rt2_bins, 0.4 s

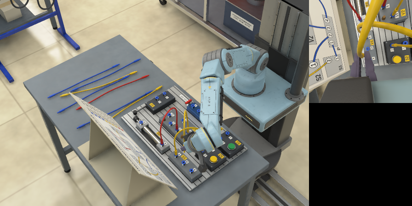R 642 207 174, 10 -55 -83, -99 0 -11, 9. Base. Camera 1201 881 1398, -37 -56 -74, -80 60 -5

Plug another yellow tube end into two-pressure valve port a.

0 127 124 88 108 146 126 255 128 128 128
